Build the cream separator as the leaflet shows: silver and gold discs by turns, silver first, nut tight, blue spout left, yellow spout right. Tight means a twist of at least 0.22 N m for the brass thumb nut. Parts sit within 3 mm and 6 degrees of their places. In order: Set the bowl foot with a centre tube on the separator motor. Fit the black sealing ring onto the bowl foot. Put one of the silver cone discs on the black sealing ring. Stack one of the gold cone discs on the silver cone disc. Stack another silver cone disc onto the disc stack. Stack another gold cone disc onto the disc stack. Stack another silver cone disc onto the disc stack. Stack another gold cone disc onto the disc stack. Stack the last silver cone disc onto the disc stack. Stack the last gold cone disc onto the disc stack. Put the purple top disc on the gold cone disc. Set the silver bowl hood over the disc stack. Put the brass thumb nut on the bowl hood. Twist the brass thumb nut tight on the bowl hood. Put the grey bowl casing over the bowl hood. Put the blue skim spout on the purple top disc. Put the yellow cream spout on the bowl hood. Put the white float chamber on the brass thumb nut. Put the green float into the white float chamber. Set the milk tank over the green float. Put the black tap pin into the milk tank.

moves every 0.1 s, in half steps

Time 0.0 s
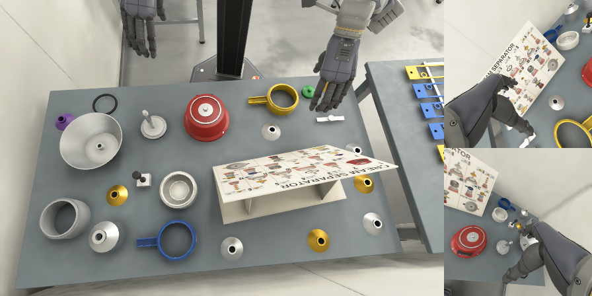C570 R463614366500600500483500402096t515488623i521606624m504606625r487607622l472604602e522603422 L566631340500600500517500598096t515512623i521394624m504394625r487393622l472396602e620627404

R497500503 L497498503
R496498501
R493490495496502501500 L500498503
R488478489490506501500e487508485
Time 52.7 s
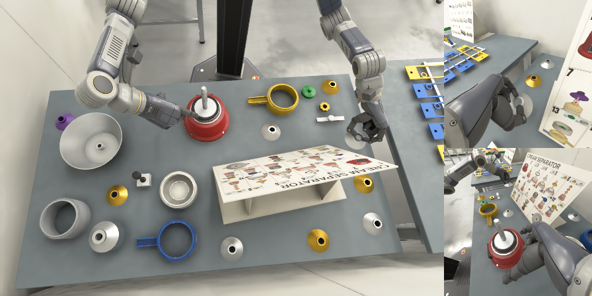C570 R470653338522581554584512447072t515488623i515606624m506543574r490540566l479539559e437620398 L614674323475588460415500552012t517472607i518437608m506455563r490458556l478458551e608662431

R404490513497516497500 L422438545500520500500
R407492534497514497500 L418442544500520500500e504496499
R418500555499514496500e426550555 L417446542501518501500e508492491
R431504564499514496500 L413448540501518501500e505492482
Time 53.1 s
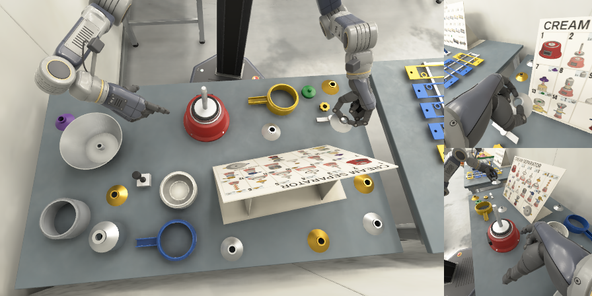C570 R451651344531581550577509437072t515488623i515606624m506543574r490540566l479539559e423626406 L597661333470588463423500563012t517472607i518437608m506455563r490458556l478458551e608662432

R453510555500512497500 L410450537500518500500e503488473
R474512540500508497500 L410452535500518500500e503484468
R489510521 L410454532501518501500e501480459
R498504507 L409456530501518501500e500478449
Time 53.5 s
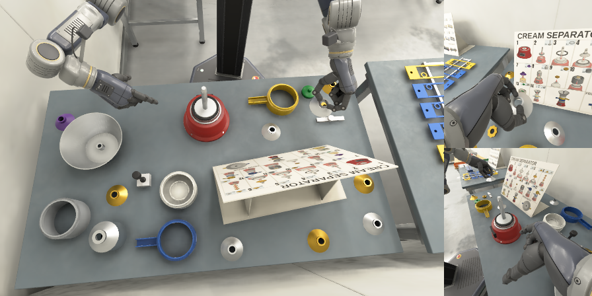C570 R443654352536581547573507432072t515488623i515606624m506543574r490540566l479539559e416634416 L577651340465588468432500573012t517472607i518437608m506455563r490458556l478458551e609659425

L406458527501518501500e495474440
L404458527500518500500e490470434
L404460524500518500500e481466431
L402462523501518501500e473466428
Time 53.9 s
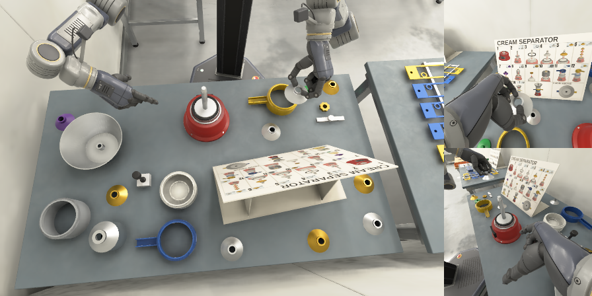C570 R444654352535581548574508433072t515488623i515606624m506543574r490540566l479539559e416634416 L556642346461588473442500582012t517472607i518437608m506455563r490458556l478458551e607653411

L401462519500518500500e465464424
L401464516500518500500e456462427
L402468513501518501500e447462432
L399470510501518501500e444462437
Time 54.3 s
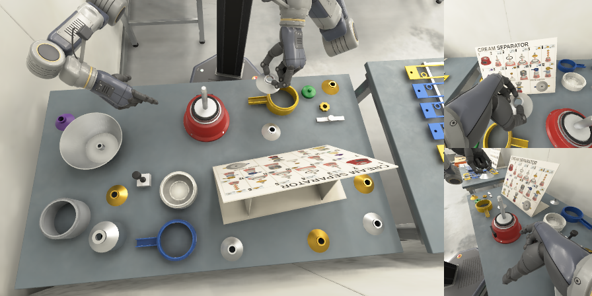C570 R444654352535581548574508433072t515488623i515606624m506543574r490540566l479539559e416634416 L534634349458588479454499589012t517472607i518437608m506455563r490458556l478458551e597644395

L399472507499518501500
L398476506499518501500
L397482501500518500500
L398490497500518500500e435470469
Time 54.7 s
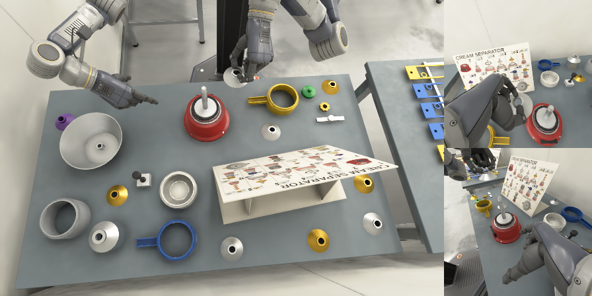C570 R443654352535581548574508433072t515488623i515606624m506543574r490540566l479539559e416634416 L510630349456588485466499594012t517472607i518437608m506455563r490458556l478458551e582636384

L403504493499516501500e447480480
L413520492499516501500
L441532494499514501500
L472538496499510501500
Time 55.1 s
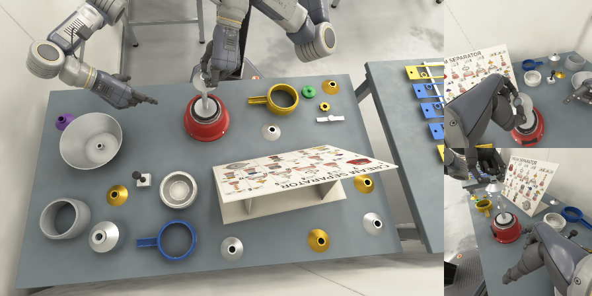C570 R443654352535580548574508433072t515488623i515606624m506543574r490540566l479539559e416634416 L492633348454588490477500597012t517472607i518437608m506455563r490458556l478458551e572635381

L493524498
L503508500t499499497i501504498
Lt499500498i501503498m500501502r500500502l501501501
Lm500501503l501501502
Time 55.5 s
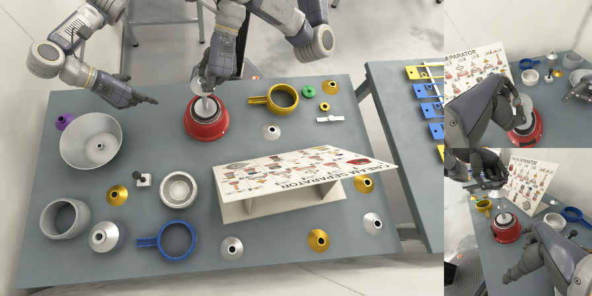C570 R443654352535581548574508433072t515488623i515606624m506543574r490540566l479539559e416634416 L490637347454588490479500598012t517473606i518437608m506455563r490458557l478459551e573637382

Lm500501504r500501503l501501503
Li500503499
L504500502
R504498502
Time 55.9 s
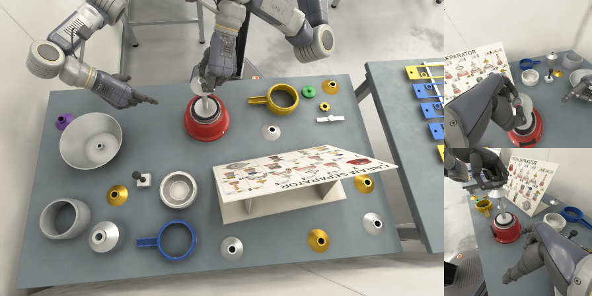C570 R443654352535580548574508433072t515488623i515606624m506543574r490540566l479539559e416634416 L491637347454588490479500598012t517473606i518437608m506456567r490459560l479460554e573637382

hold
hold
hold
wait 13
L503506503499500499500
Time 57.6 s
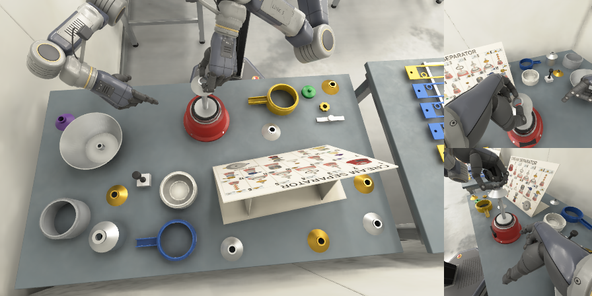C570 R444654352535580548574508433072t515488623i515606624m506543574r490540566l479539559e417634416 L491637347454588490479500598012t517473606i518437608m506456567r490459560l479460554e573637382

L501518501
L501536501499500499500
L501552501e515526516
L503566503e518534524
